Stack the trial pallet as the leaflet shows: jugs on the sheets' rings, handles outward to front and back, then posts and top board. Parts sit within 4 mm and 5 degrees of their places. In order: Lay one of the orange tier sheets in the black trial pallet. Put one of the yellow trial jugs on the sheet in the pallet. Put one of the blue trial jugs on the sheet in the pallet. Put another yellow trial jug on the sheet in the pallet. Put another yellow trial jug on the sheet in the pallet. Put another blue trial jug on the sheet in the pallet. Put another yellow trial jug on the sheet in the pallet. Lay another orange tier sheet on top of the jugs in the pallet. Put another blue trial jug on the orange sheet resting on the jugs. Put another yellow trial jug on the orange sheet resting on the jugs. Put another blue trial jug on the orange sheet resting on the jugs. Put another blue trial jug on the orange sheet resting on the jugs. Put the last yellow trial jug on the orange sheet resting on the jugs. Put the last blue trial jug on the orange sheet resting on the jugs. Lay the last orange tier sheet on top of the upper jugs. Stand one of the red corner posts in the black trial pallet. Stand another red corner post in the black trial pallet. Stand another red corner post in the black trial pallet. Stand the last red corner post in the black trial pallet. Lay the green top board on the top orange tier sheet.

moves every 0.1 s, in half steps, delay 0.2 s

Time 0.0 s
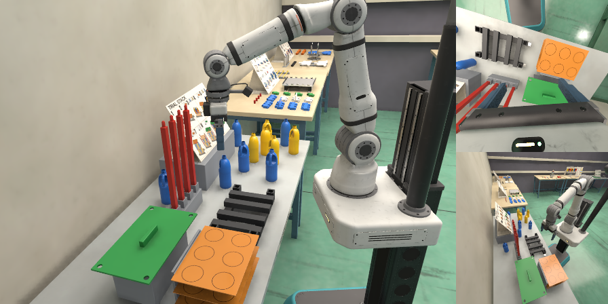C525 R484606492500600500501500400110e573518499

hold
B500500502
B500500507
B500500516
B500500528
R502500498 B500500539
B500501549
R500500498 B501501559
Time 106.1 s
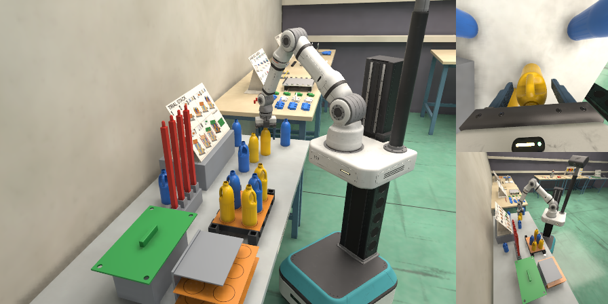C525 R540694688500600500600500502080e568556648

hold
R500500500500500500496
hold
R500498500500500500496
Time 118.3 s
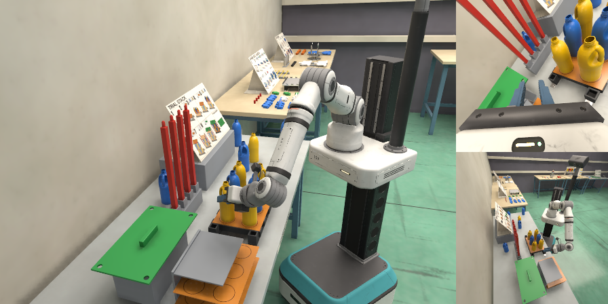C525 R484658484437548561576555535027e562573507

R524516442486496536500
R528516442486496536500
R530516442486494534496
R530518444484492532500
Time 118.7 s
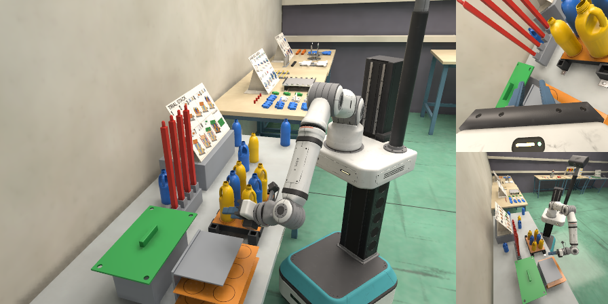C525 R489662471425535557558575531030e568582499

R532514446482492532500
R536514446482492532500
R540514444482490532500
R542512446480488530500
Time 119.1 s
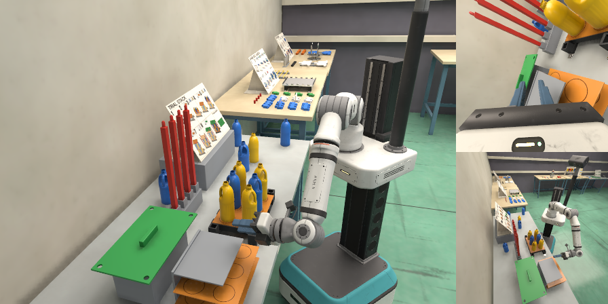C525 R494665461417524551540588525026e572589495

R544510448478488528500
R544512450478488528500
R542518452480486526500
R534530458482488522500
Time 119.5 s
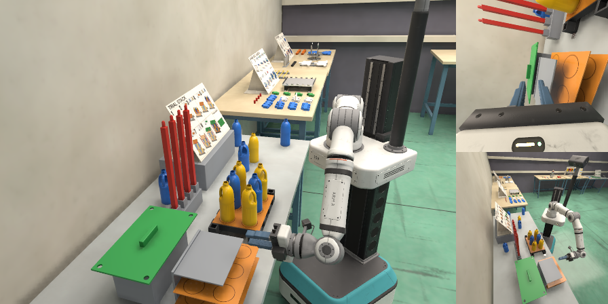C525 R503667450410512542519597513026e579597489

R522544466486490518500
R500568478492494510500
R484582488
R480578496
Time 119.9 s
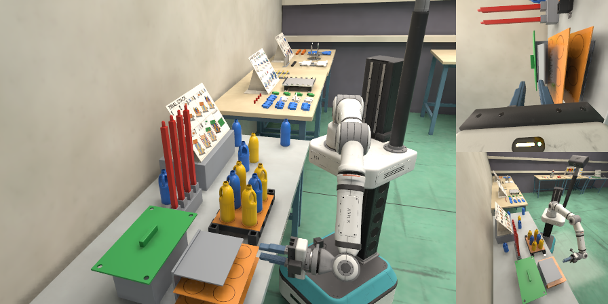C525 R510673441406501534502600501026e584609486

R486564498500500500500
R490544498
R494528498
R496512498
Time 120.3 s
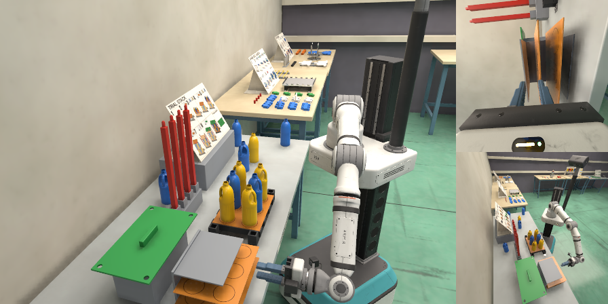C525 R507688439406500533500600500026e583627487

hold
hold
hold
R494498502
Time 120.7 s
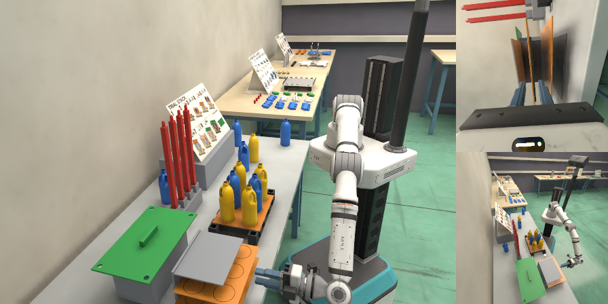C525 R506692439406500533500600500026e583632487

R488498502
R478500506
R472500508
R468498510
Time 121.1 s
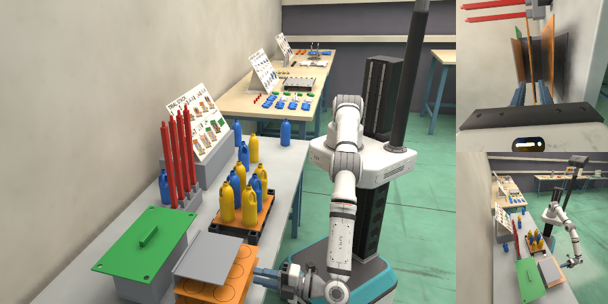C525 R504692439406500533500600500026e581632488

R468498510
R478500508
R486500506
hold
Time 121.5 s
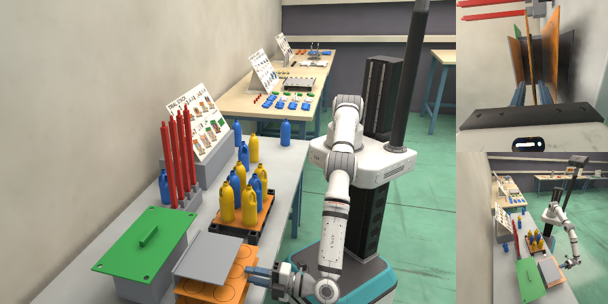C525 R498692441406500533500600500026e579632489

hold
hold
R500500500500500502474
hold
R500500500500500500500
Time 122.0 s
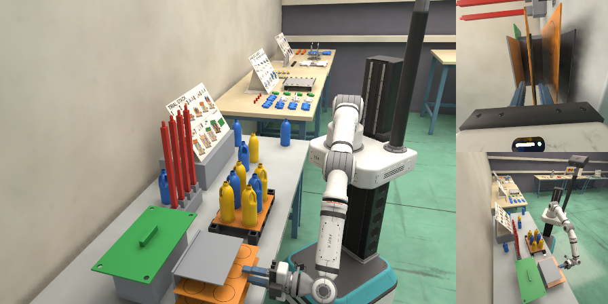C525 R497692442406500533500600500026e577633489

hold
hold
hold
hold
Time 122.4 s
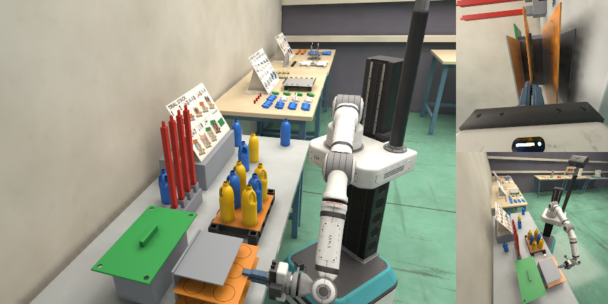C525 R497692442406500533500600500002e577633489

hold
R504494500
R510488498
R522486492
R536490488
R552496482
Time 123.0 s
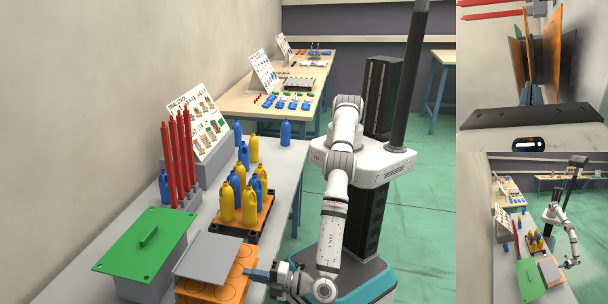C525 R498691441405500533500600500002e579630489

R566496476
R578498472
R584498472
R588500470
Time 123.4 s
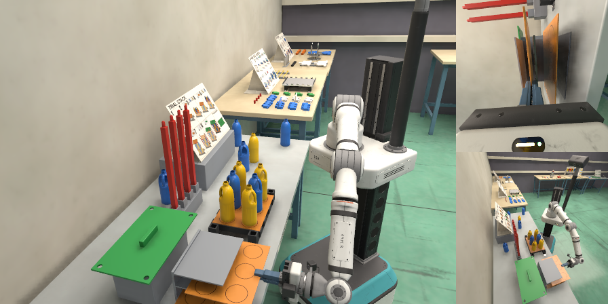C525 R510690437405500533500600500002e586630486

R590498470
R590498472
R584490476
R562470494
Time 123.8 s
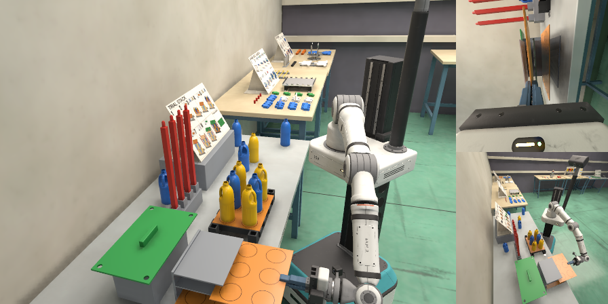C525 R526690432406500533500600500002e594633485

R542446516
R524428536
R516420546
R512416548
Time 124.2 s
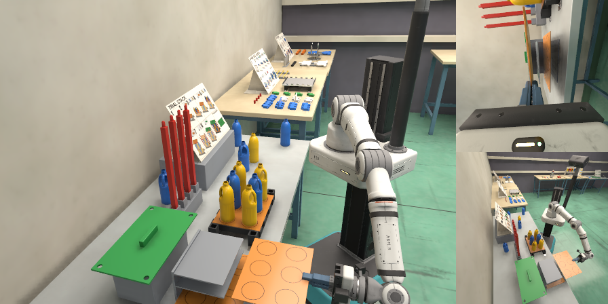C525 R539684430405500532500600500002e602625483

R512414548
R514416550
R512424552
R504442560
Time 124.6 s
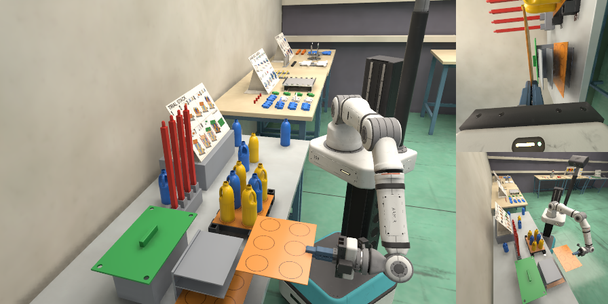C525 R542668439405500532500600500002e604599484

R496462568
R488480580
R484490586
R484494592
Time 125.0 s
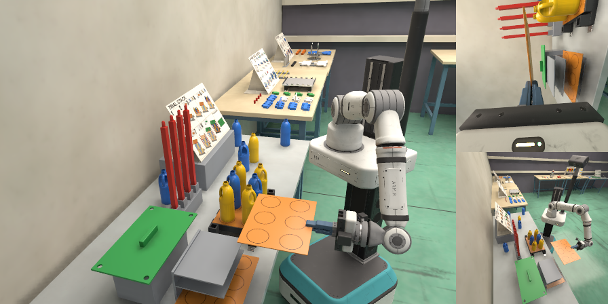C525 R544655451405500532500600500002e604581489

R484496592
R482496592
R482496592
R482496594
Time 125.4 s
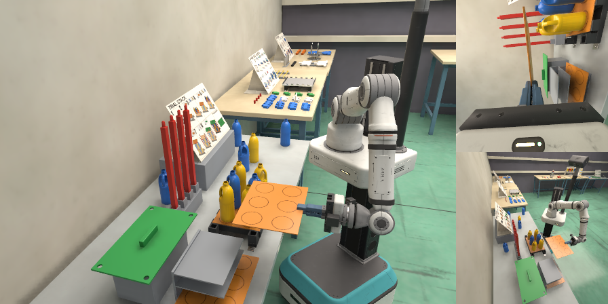C525 R540654470405500532500600500002e601571493

R482496594
R482496594
R482496592
R482496590
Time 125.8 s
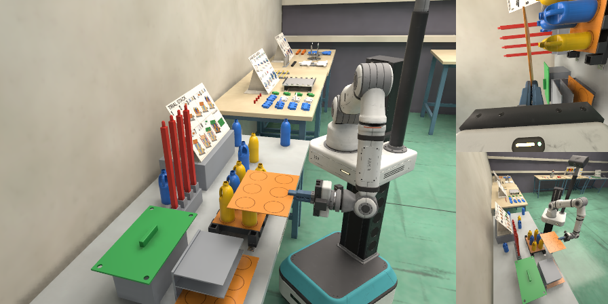C525 R537653489405500532500600500002e597565498

R480496590
R480496594
R480496594
R474500590
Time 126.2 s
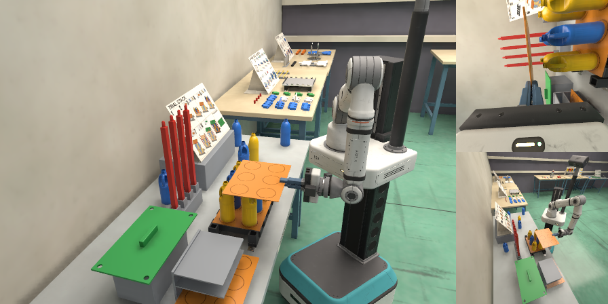C525 R532652510405500532500600500002e589560503

R466504582
R462512570
R462520554
R474526534
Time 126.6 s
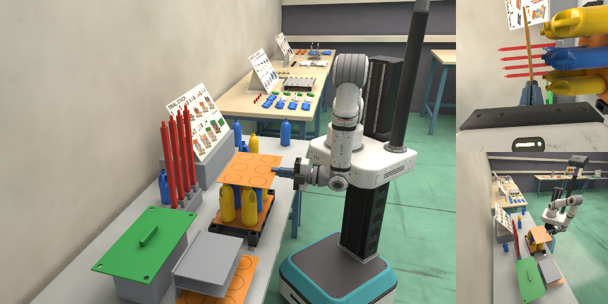C525 R527652527405500533500600500002e582560505

R486528520
R496524508
R500520502
hold
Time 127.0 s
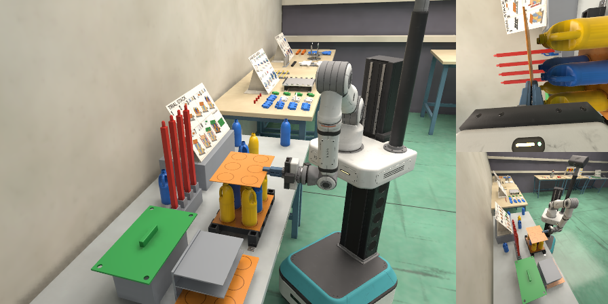C525 R521657535406500533500600500002e572565506

hold
hold
hold
R498502500
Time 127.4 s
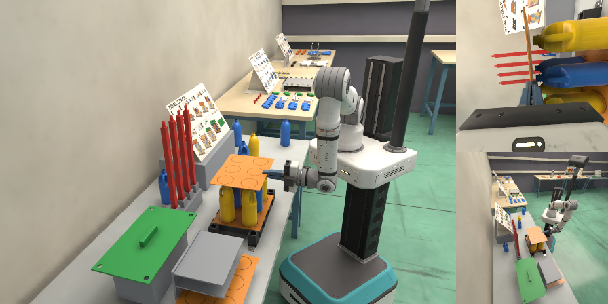C525 R521660535406500533500600500002e571568505

R498504500
R498506500
R498508500
R498508500
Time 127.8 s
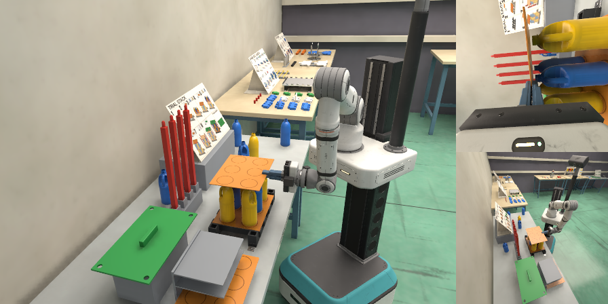C525 R521660535406500533500600500002e570569505

R500506500500500500514
R500502500500500500512
hold
R500500500
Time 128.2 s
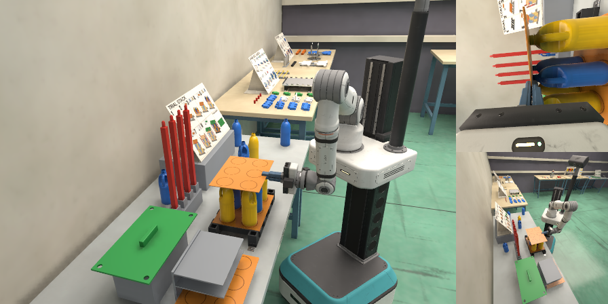C525 R521662535406500533500600500003e570570504

hold
hold
R508500498
R520500494
R536500488
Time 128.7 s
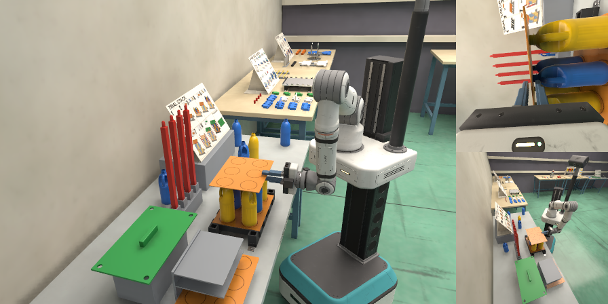C525 R521662535406500533500600500014e570570504

R546498484
R548486482498500496500
R542468484496500490500
R522442492494500484500
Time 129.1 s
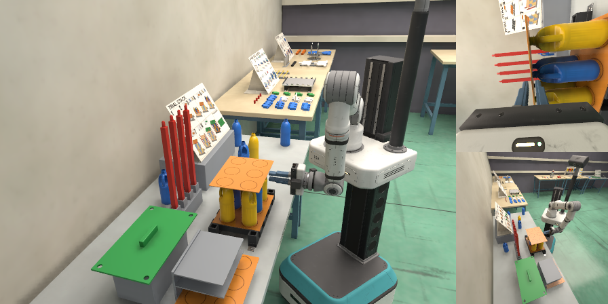C525 R530661532405501533501600499014e580569500

R502420500492502478500
R488418508490506478500
R486432518488510482500
R486464528484520488500
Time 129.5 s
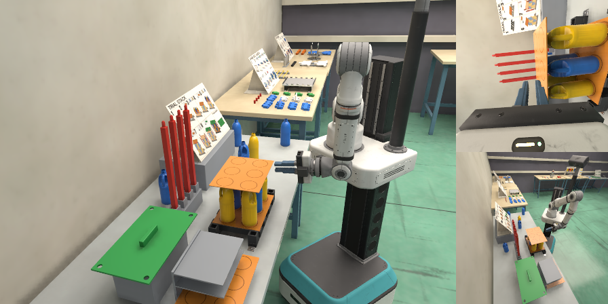C525 R531647531407516534514599493014e588545516

R488488538482530494500
R488502544482536498500
R488504546482536500500
R490504546482536500500
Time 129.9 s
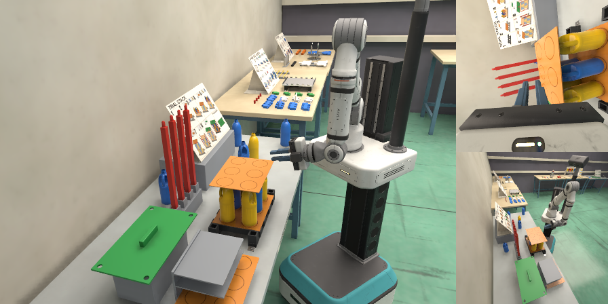C525 R529643539416526548518596479014e586536528

R492504546480536500500
R494506540480536500500
R498506536480536502500
R500506532480536502500
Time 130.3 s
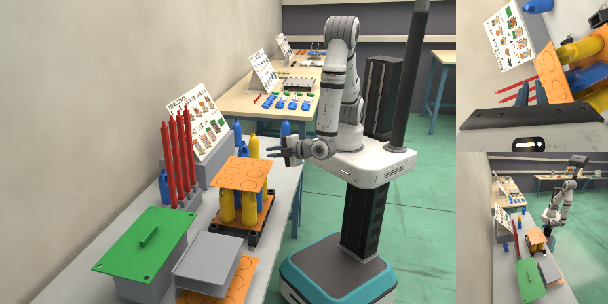C525 R527643547428533562511593464014e583535531

R500506532480536502500
R500506532478534502500
R500504530478534502500
R500502526480534502500
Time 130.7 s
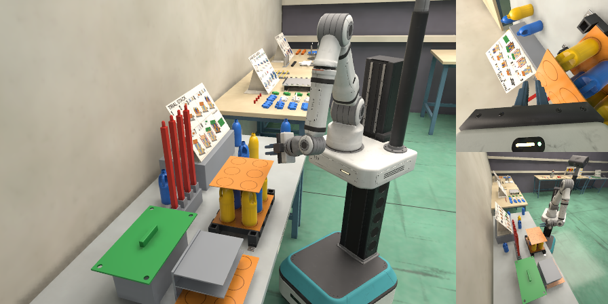C525 R527645555447543573497585448014e578533538

R500504520480534504500
R502506518478534504500
R502504516478534504500
R500504516478534506500
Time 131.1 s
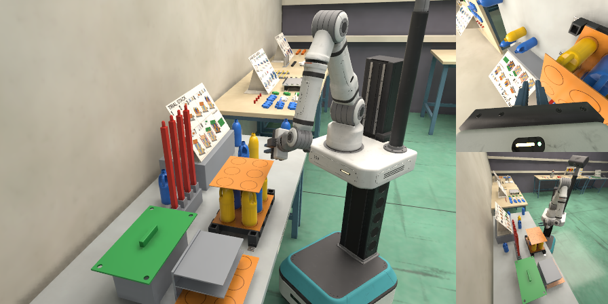C525 R527646559463552577483577439014e576532543

R498504514478534506500
R498504514478534506500
R496502512478534506500
R492502508478534506500
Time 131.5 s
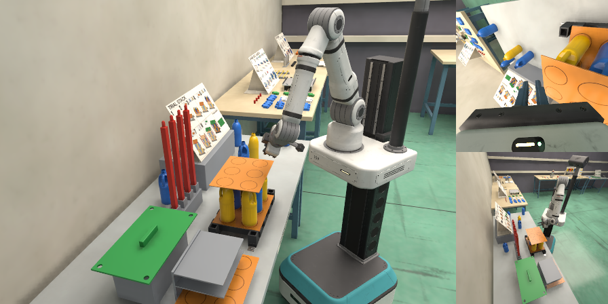C525 R527647562479563575464566434014e575530548

R490500504478534508540
R490500502478532508540
R490500500478532508540
R490500502478534508540
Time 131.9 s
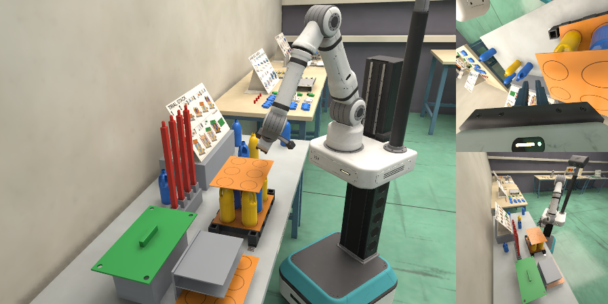C525 R525647564493574567445553436014e573528554

R486502502480534510540
R484506504480534508540
R482508502480534508533
R480510502480534506500
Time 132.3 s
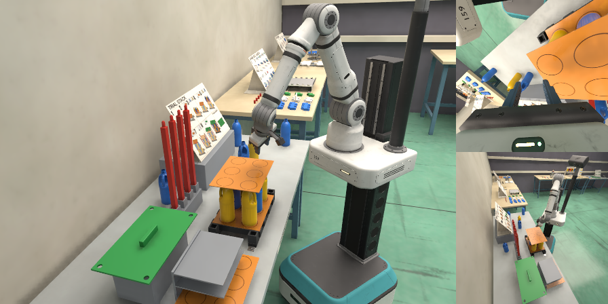C525 R523647564503583556428540444050e573527560

R480510502480534506500
R478510502482534506500
R476510504482536508500
R472506506482536508500
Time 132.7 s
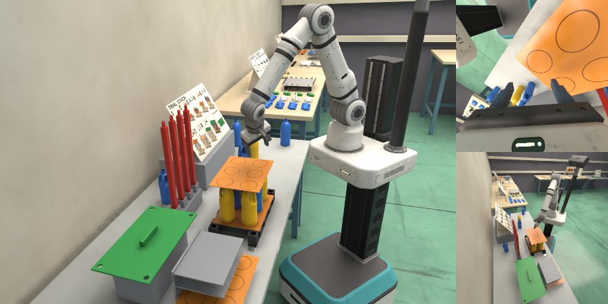C525 R519650565511590541414529459078e570527564

R470504508482536510500
R466502510482534510500
R464502510482534510500
R462500510482536510500
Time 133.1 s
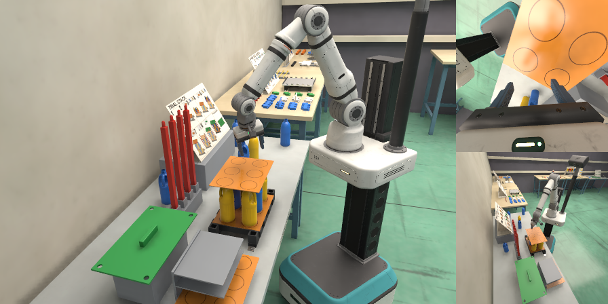C525 R512651566514596524403519482078e566528569

R462498512482536510500
R462496516484534510500
R458496520484534512500
R454494522484536512500
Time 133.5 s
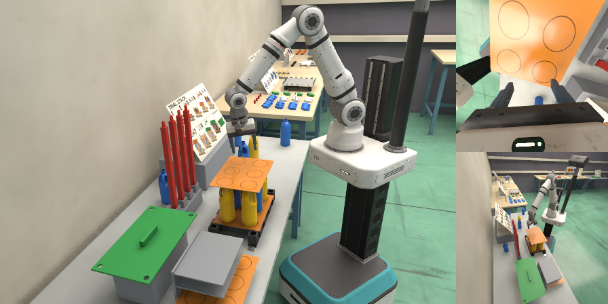C525 R505651568512599510401512503078e564529573

R452492524484536512500
R452490524486536512500
R452490526486536512500
R450486532486536512500
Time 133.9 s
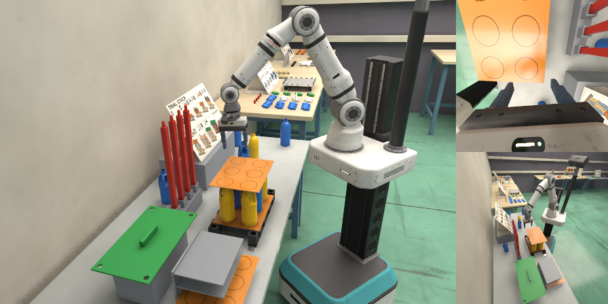C525 R496650573505600496404506527078e562530578

R450486540486536514500
R450484544486536514500
R452484544486536514500
R448482546486534514500
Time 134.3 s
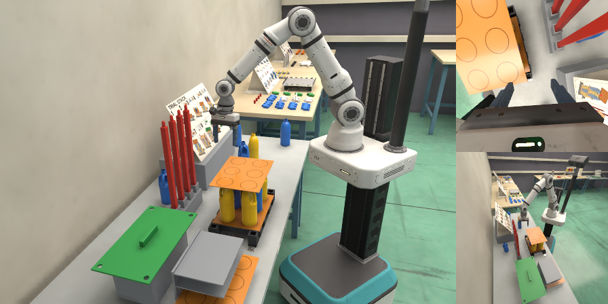C525 R486647580494599487414501551078e561530584

R448484546488534512500
R438496538490526510500
R428510528494518508500
R416522518
